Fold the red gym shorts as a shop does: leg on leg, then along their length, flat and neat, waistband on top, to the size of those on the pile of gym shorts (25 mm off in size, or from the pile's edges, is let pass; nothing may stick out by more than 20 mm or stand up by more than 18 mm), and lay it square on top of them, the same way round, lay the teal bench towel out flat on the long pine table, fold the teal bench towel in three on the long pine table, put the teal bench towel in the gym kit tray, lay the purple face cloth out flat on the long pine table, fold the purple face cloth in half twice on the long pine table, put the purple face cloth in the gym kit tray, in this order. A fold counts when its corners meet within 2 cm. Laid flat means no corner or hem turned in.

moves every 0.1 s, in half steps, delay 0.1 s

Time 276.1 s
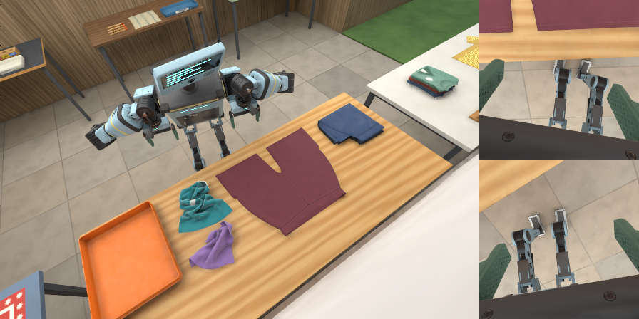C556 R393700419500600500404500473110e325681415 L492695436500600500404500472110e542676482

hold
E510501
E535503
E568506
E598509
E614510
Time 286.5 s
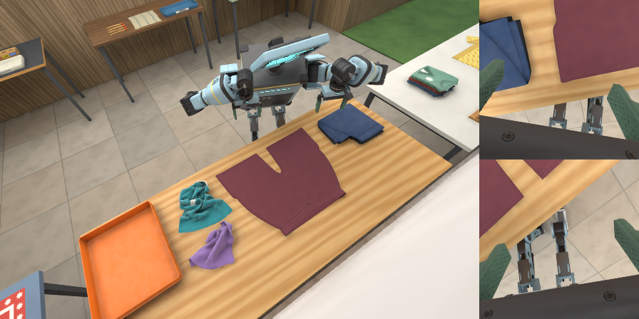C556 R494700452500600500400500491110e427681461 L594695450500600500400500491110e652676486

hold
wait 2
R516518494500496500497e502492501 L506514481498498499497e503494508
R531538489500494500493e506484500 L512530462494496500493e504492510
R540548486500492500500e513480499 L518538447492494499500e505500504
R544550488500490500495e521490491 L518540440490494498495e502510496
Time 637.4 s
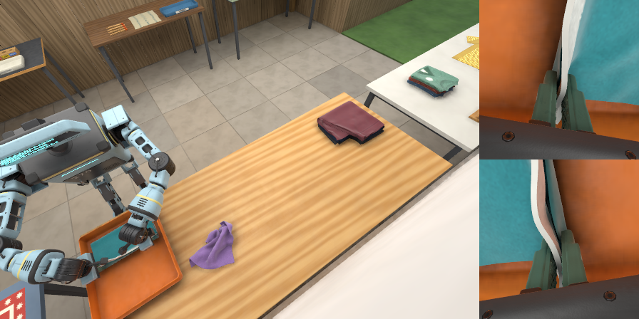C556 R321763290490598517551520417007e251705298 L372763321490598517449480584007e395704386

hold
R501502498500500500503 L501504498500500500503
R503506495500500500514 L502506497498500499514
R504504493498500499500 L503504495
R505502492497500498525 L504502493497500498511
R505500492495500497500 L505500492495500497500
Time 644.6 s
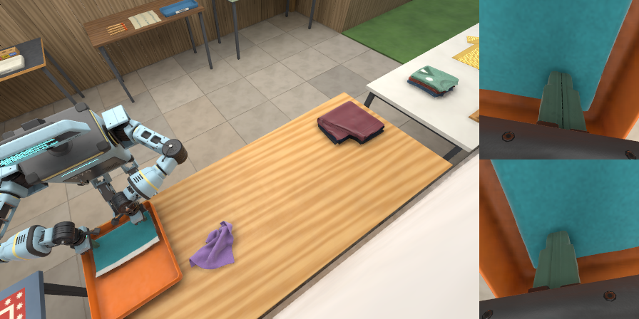C556 R306763314500600500552500415012e231703294 L357763345500600500448500585013e408701403

R509462482 L515462488500500500500
R514462474498500499512 L521462478498500499514e498474499
R521462463 L525464468
R522464457498500499508 L527468460498500499509
R522474457 L528474459498500499500
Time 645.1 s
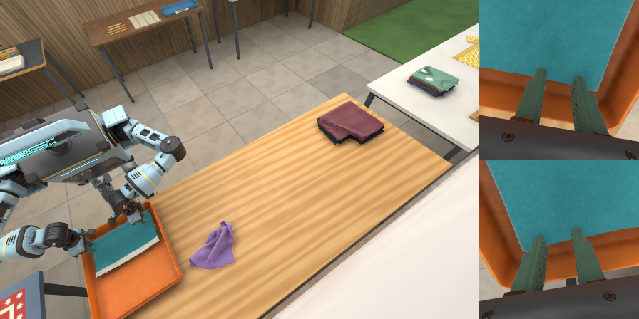C556 R309752307501600499552499415034e233698294 L362753340501600499448501585034e407695402

R522480457498500499508 L527478458498500499507
R522482457497500498500e513488501 L525484459497500498500
R523484460497500498506e518486502 L528488463497500498506
R523490460e520490503 L528490463e491490487
R523494460498500499505 L527492465498500499505
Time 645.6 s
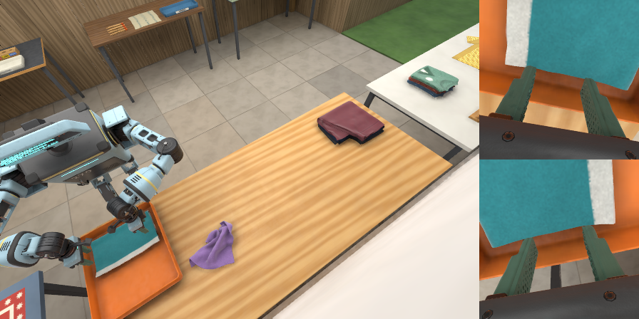C556 R315747296502600497552497415049e237695295 L369748329502600497448503585049e404694398

R521498463497500498500 L524494465
R516502470 L520500472498500499500
R512500481 L512498484
hold
L501500498
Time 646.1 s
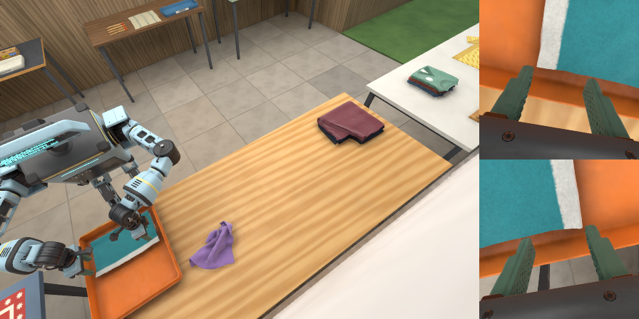C556 R319747288502600496552495415054e241695295 L374747322502600496448504585054e402693396

hold
R497498501 L499498502498500499500
R485486505497500498500 L499488513497500498500
R470472510495500497500 L500474526495500497500
R460462511493500496500 L503462540493500496500
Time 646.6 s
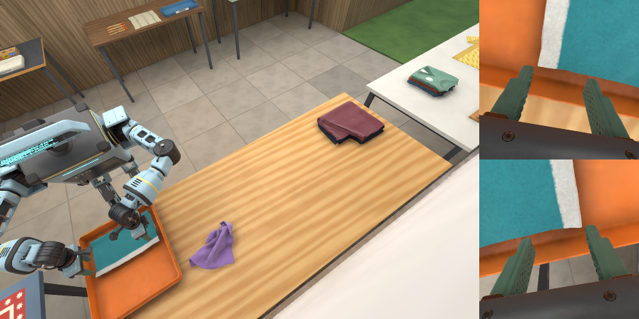C556 R317745289503600494552493415054e237694295 L374745324504600494448507585054e404692398

R454458509492500495500 L507460545492500495500
R449458506490500494500 L515460545490500494500
R445460501490500494497 L521460546490500494503
R445464494490500494500e437482506 L528466546490500494500
R446468488489500495500e436486507 L535470543490500494493
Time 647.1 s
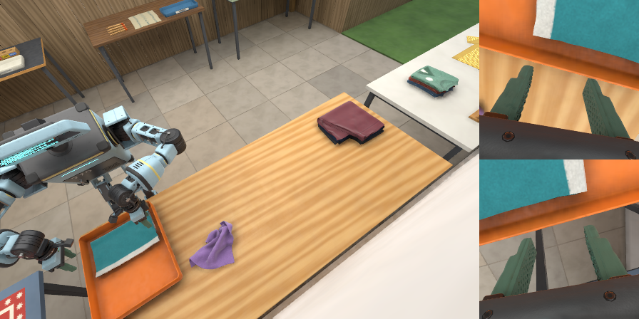C556 R304734290509598485552483416051e220689295 L378735336509598485449517584057e411688413

R449476484490500496500e443490509 L535476538492500495500e517486556
R456482484493500496500 L532482532493500496500e514492549
R474488489 L520488517
R492498495500500500503 L507498507
hold
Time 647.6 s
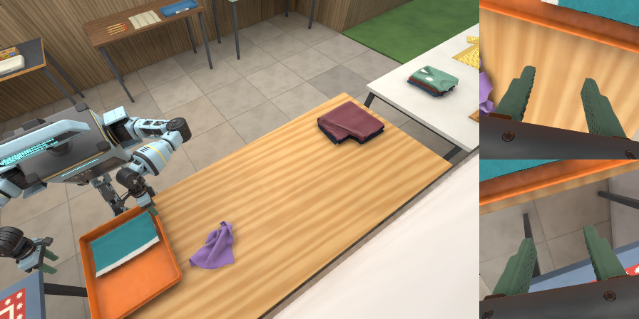C556 R293729287513597479551475418051e210688297 L385730344513597479449525583050e414686423

R500502500500500500496
hold
hold
hold
hold
B500503500
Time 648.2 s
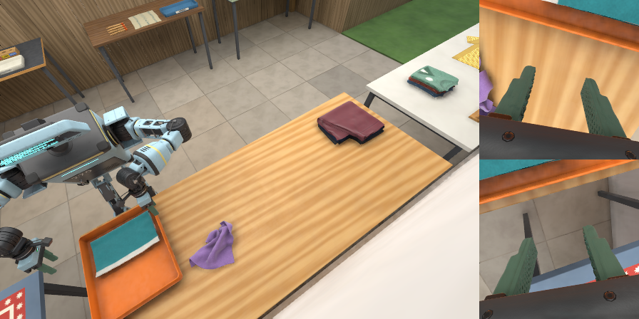C556 R293729287513597479551475417050e210688297 L385730344513597479449524583050e414686423

B500507500
B501512500
B501517500
B501522499
B501526499
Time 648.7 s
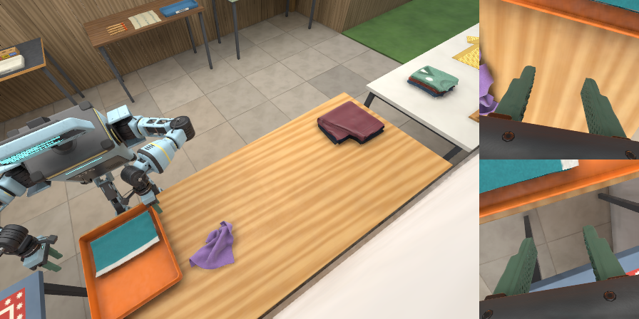C556 R299729290513597479551475417050e216688301 L391730347513597479449524583050e421686426

R502498501 L502500501 B501530499
B501532500
B501534500
B502536499
B502537499
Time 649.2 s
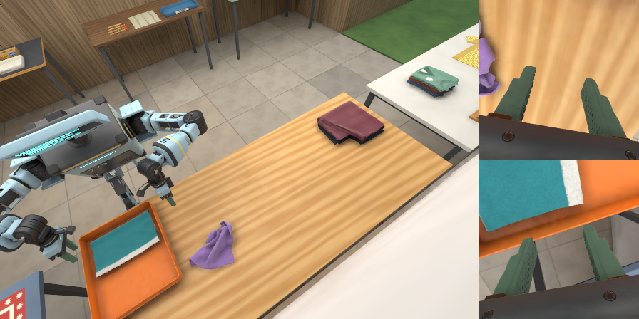C556 R314729299513597479551475417050e231688309 L407730356513597479450524583050e436686435

B502537499
B501537499
B501536499
B501533500
B501530500
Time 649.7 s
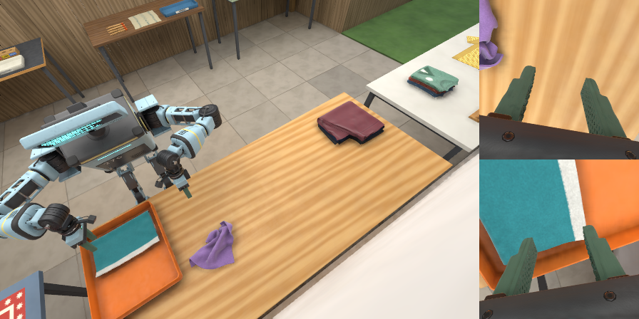C556 R331729309513597479550475417050e248688319 L424730365513597479450524583050e453686444

B501527499
B501524499
B501520500
B501515500
B501510500
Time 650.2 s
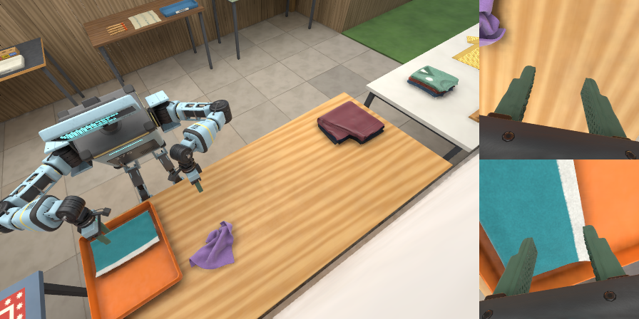C556 R342729315513597479550475417050e258688325 L434730371512597479450524583050e463686449

hold
B502503500
B508507500
B516514500
L507504500500500500500 B523521500
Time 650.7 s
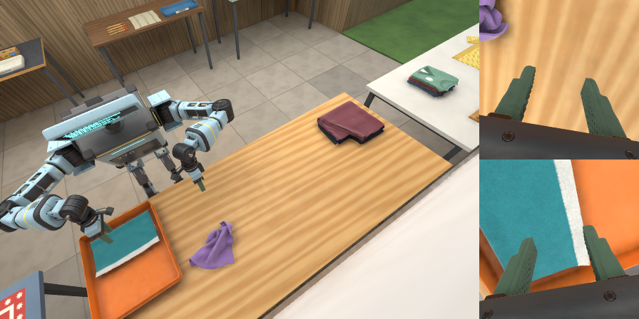C556 R346729314513597479550475417050e263688324 L438729370513597479450525583050e469686449

B529527500
B534531500
L501500498 B536534500
B537535500
B537534500
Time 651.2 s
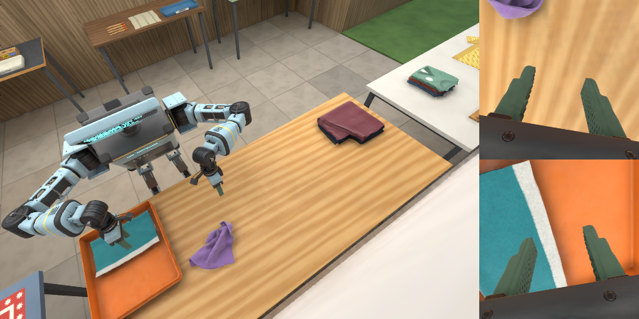C556 R370729307513597479550475417050e287688318 L463730363513597479450525583050e492686442

B535531500
B531528500
B526523500
B519518500
B512511501
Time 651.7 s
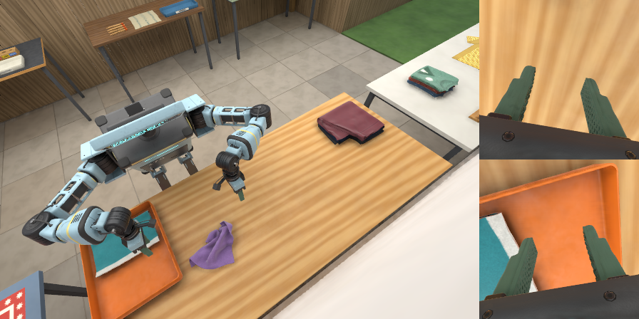C556 R391729301512597479550476417050e307688312 L483730357513597479450524583050e512686436

B505505500
hold
hold
hold
hold
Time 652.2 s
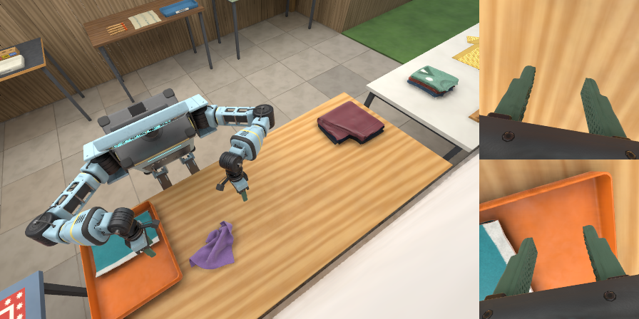C556 R392729301513597479550475417050e309688311 L484730357513597479450525583050e514686436

hold
hold
hold
B504502500
B514508500
B526516500
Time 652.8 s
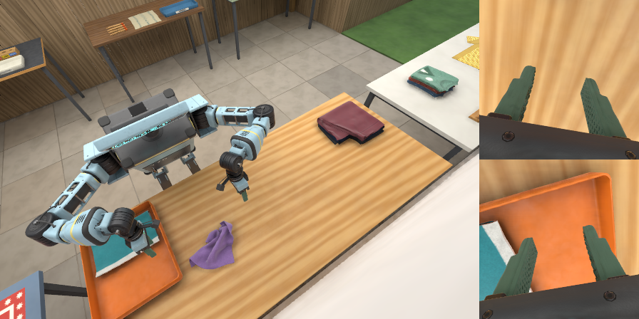C556 R394729300513597479550475417050e311688310 L486729356513597479450525583050e516686434

B532519500
B528517500
B515509500
hold
hold
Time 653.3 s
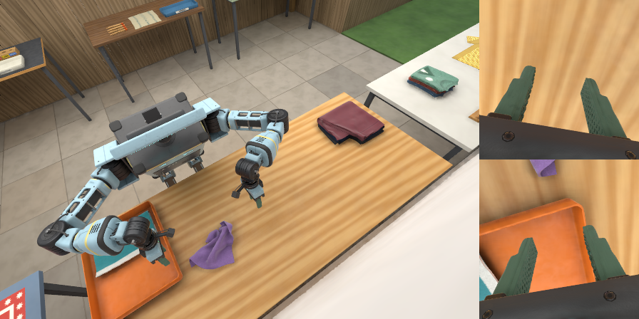C556 R406729293512597479550476417050e323688304 L499730349513597479450524583050e528686428

hold
hold
hold
hold
hold
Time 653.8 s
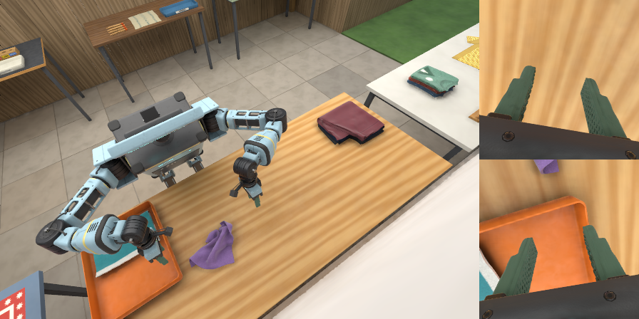C556 R405729294513597479550475417050e322688304 L498730350513597479450525583050e527686429

hold
hold
R510500499499494502500 L490502501497492501503
R520500498499488502500 L478504501493484503500
R525502497498486503500 L473508502492480505495
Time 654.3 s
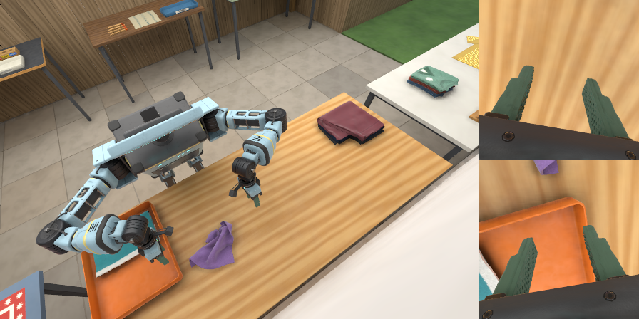C556 R408729294513597479554475419050e324688304 L496730350513597478445526579053e527687428

R527504498498484503500 L473510502492478505493
R531506500500482504500 L472510499492478505500
R533508499500482504503 L469510500490476505500
R533510499498480503500 L467510501490474505500
R535510500498478503495 L466510502490472505496
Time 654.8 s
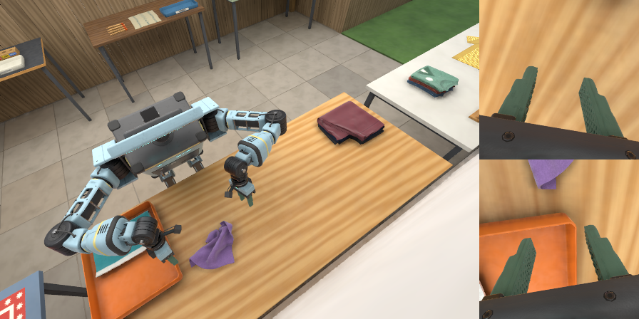C556 R416731293513597480567477430053e332688303 L488733350515595472428529563046e527688426

R535510500497478505500 L463510503490472505500
R539510498497478505500 L464512501490470505500
R543512496497478505500 L467514501489470507500e493498481
R544516497499478506500 L467516501489470507496
R545518499499476506500 L468514499487468506500
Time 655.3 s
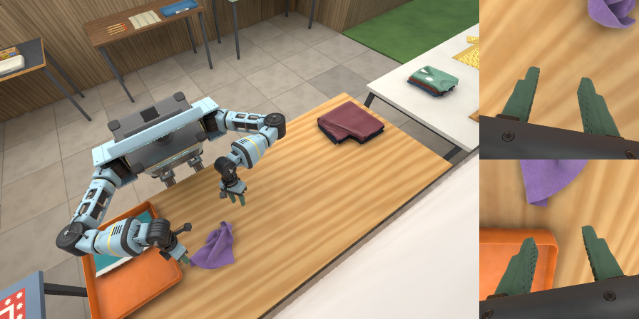C556 R427734293511597481582480446048e344689302 L478736350518593467412530537038e525688421

R547520501498476503503 L470514496487468506500
R547520501498476503500e545504504 L469514493489468507500
R547518503497476505495e545498507 L470514491489468507497
R547518503498476508500 L473516490486468508507
R548520502498476508500 L473518490483470508500
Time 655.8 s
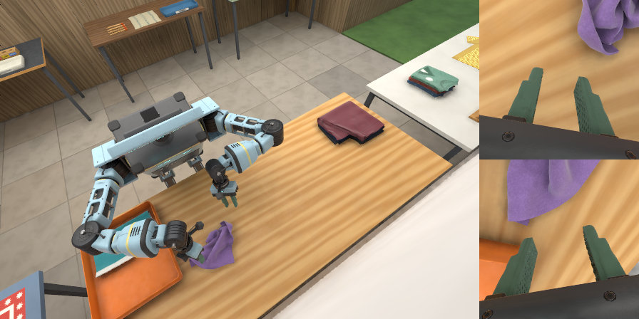C556 R439739293510598482593484466046e357690303 L470740348523590462404527506035e522690412

R548526502498476511500 L476518490483472508500
R548526502498476511500 L476516490485472509497
R546528505499476509500 L476518490485472509500e483516471
R543530506499476509500 L477520488483472508497e483516471
R541530506499478509500 L479522489485474509500e484520473
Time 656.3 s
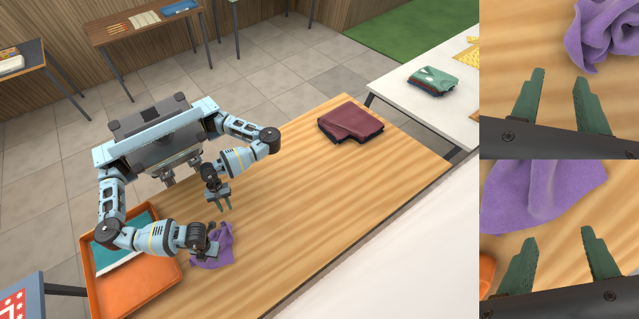C556 R452746294505598483599493488046e372694308 L464745346527586456404518476031e518695405

R541532506498480508500 L482522491486474508500e485522474
R540532508498480508500 L485518491486476508500e485520479
R539532510498480508500 L484518492486476508500
R539532510498482508500 L486518492489478507503
R536536510500482507500 L488520493490480505497
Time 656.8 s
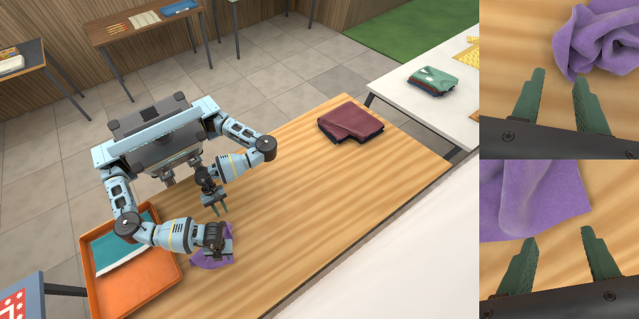C556 R463756296500598482600501507046e386698315 L459750343531582452412506454034e513701399

R537526509499484506500 L489516491490482505500
R532522508499486506500 L491516492490484505500
R520512505 L494510494493490503500
hold
hold
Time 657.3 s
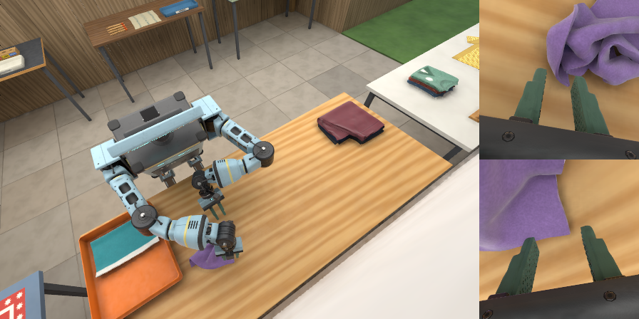C556 R469760298498598482598505516046e394701321 L457753342534580450418500443028e511705396

hold
hold
hold
R499506502 L503506499
R498514503 L507512497500500500503
R496520502 L510516495
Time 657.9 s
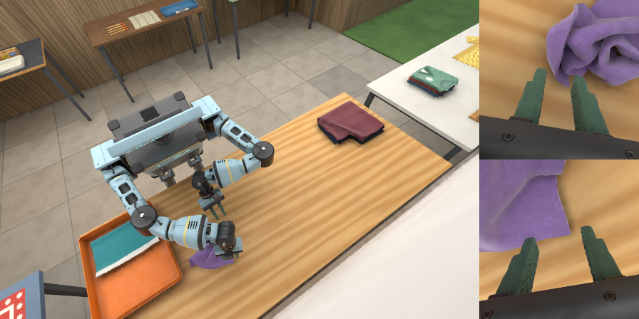C556 R469761298498598481599505516046e394702321 L458755341534580450417500444029e511706396

R497522501 L510516492500500500497
R497520501 L511518490
R497518501 L511518490
R498516499 L511520490
R500516500 L509522489e503502502
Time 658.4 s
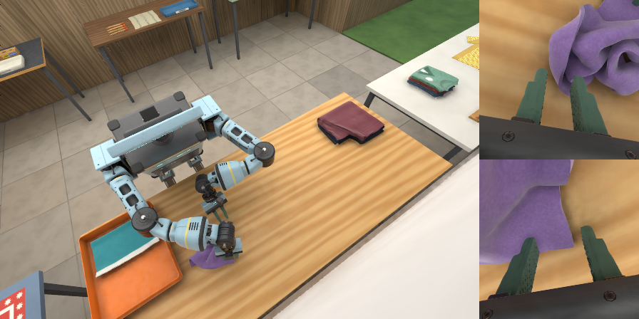C556 R468767298498598481599505516046e393704320 L461759339534580450418500443026e512709398

R500514500 L509520489e503502502
R498510499 L509516489
R499506497 L509514489
L505514491
L503508495
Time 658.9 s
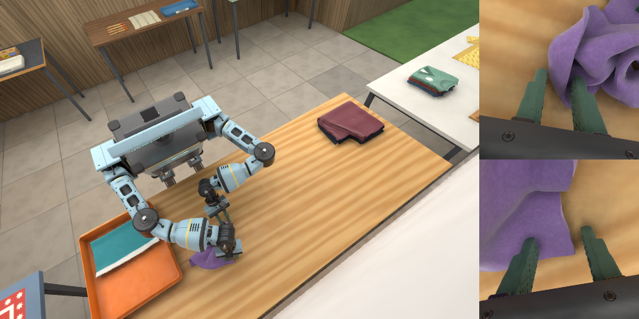C556 R468769298498598481599505516046e394706321 L463764336534580450418500443026e512710398

hold
hold
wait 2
R498504499500500500496 L500500500500500500497
R498506499500500500490 L500500500500500500492
hold
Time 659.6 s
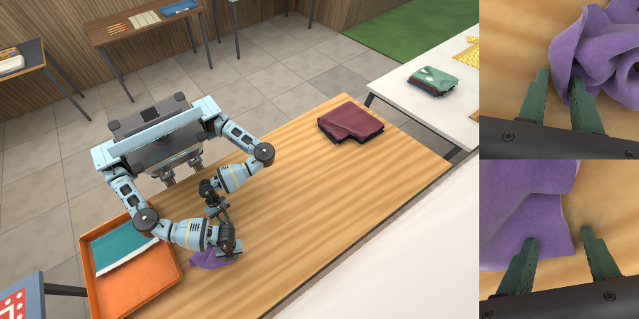C556 R468769298498598481599506516036e393706320 L463764336534580450417500444018e512710398

hold
hold
R500506500501500498491 L500500500500500500497
L501500498500500500508
R500508500500500500495 L499502497500500500497
R497508501 L500502500
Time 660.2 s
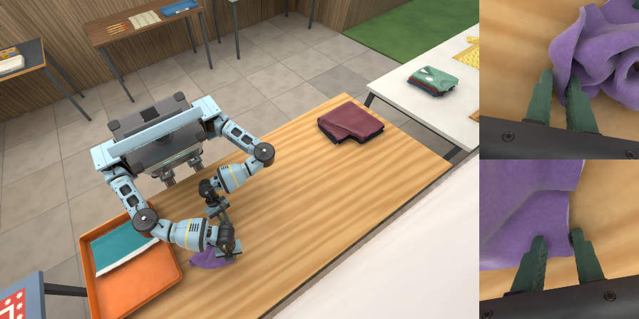C556 R468769298498598482599505516023e393706320 L463764336534580450417500444016e512710398

R497508501500500500493 L500502500500500500497
R496506500501500498500
R496506500501500498494 L501500498500500500497
R494508499 L500500500
R494508499500500500497e491496495 L498500499
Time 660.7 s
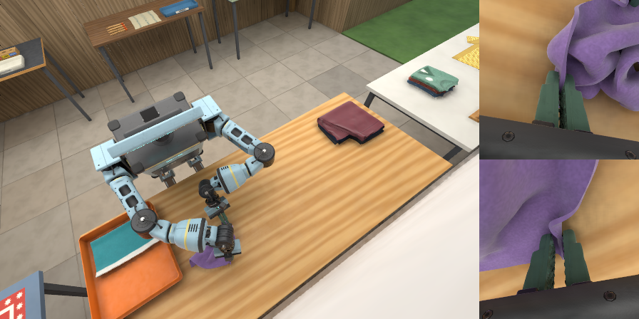C556 R467769298498598481599505516010e392706319 L463764336534580450417500444004e512710398

R491508499
R491508499500500500495
R489508498 L498500499
R489508498
hold
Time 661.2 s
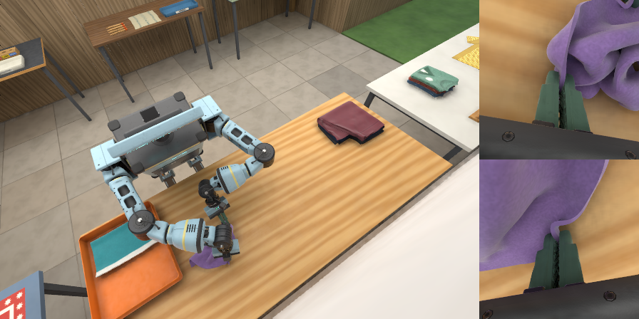C556 R465769298498598481599505517003e389705317 L462764336534580450417500444004e512711398

hold
hold
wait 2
L498502499
hold
hold
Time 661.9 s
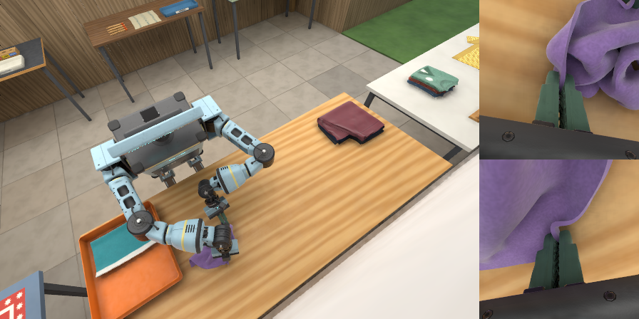C556 R464769298498598481599505517003e389705317 L462765336534580450417500443004e512711397

hold
R498492499501502498500 L499488502504504500500
R497476501502504497500 L499476506509508501500
R498462499503504495500 L499466509509510501500
R501458498506504494500 L499464509509512501500
R503458499506506494500 L500462507511512502500e509466508
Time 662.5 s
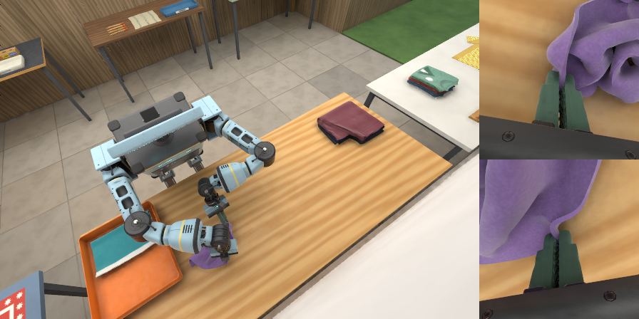C556 R464763297501599483599502514003e387702315 L462759337531582452414503449004e513706399

R503458499504506493500 L500464507511512502500e507464507
R500458500501510494500 L500464507510516499500
R496458500502514497500e490476496 L503464507512518496500
R494458499502516497500e490474496 L505464503512520496500
R493460496502518497500e490478496 L507466500512522496500
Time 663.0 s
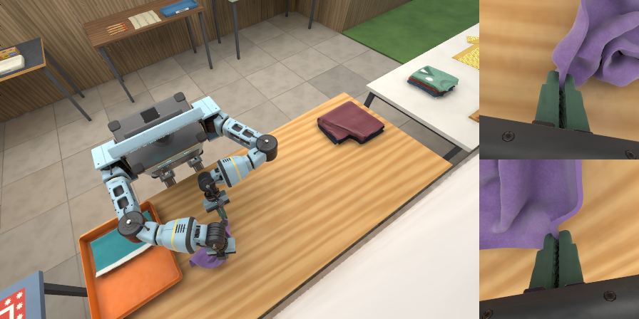C556 R464751297504599486600497505003e385696314 L462749339526587457408508462003e515697401

R489464495502520497500e483480494 L509468496512522496500
R485460493502520497500 L510470495513522494500
R483460494503520495500 L510470495513522494500
R482462496503520495500 L510470495513524494500
R481462493502520497500 L511466493510524495500
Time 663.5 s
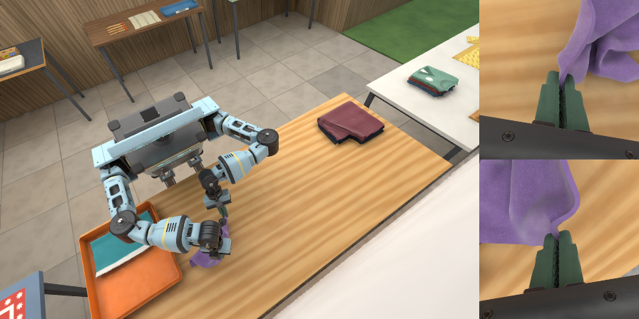C556 R460741296506599487599492487003e380691312 L465741338521590463403516484003e516691403

R480462490502520497500 L514466492512524496500
R482462491502522497500 L515464491513524494500
R483464494502522497500 L514466490513524494500
R483466494501520494500 L511468490513526494500
R483464494501520494500 L512466491511526493500
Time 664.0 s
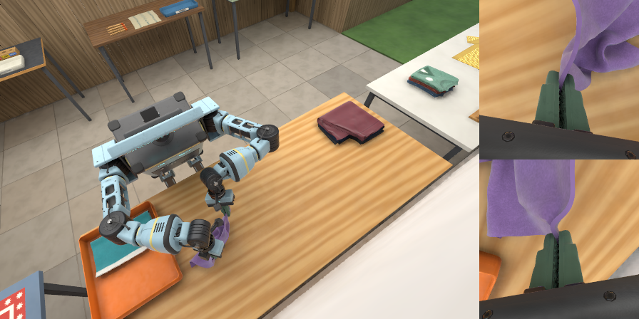C556 R455731294507599487594489468003e375687310 L468732335518593469403521508003e516686404

R483462494500522496500 L512466488510526492500
R485464498500522496500e485478498 L510466487509526494500
R487466499500522496500e484474499 L511466490508526495500
R488466500500522496500 L511466490508526495500
R486468503499522494500 L512466488506526494500
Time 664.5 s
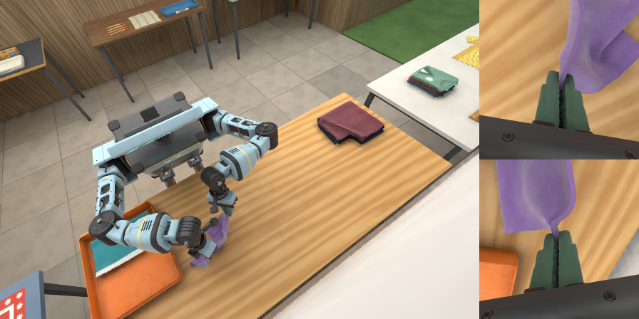C556 R451721293509599486585485450003e370681309 L471722333516595473409525534003e514681404

R483468504499520494500 L510466487506526494500
R482470506500520496500 L512468488506526494500
R483470508500520496500 L512470488506526494500
R483470508499520494500 L512472488506524494500
R482472506500520496500 L510474487508524495500e488482493
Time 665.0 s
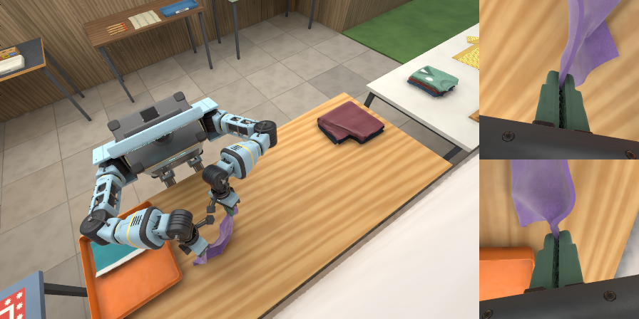C556 R447713295511598483574480435003e365677309 L474714329514596475422527556003e513678403

R482474506500518496500 L508474486508522495500e488482493
R484474507500518496500 L508472484505522496500e488484493
R486474508500518496500 L508472484505522496500
R485478509500516496500 L510476487505520496500
R487478510499514497500 L509476489505518496500
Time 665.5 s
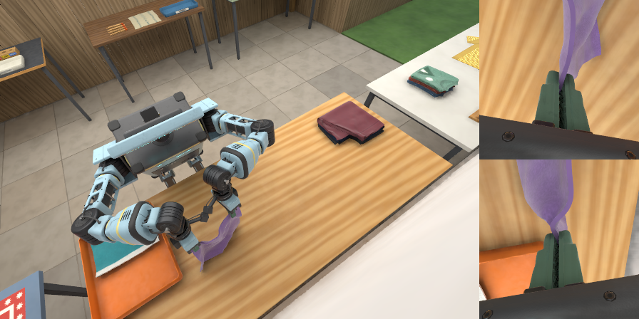C556 R442706296512597481561478424003e361674308 L477706326513597478436526573003e509674400

R488480509499514497500 L506478490505518496500
R489482507499514497500 L506480490502516497500
R489484507499512497500 L506482490502514497500
R494490506499508497500
L499496497501504498500
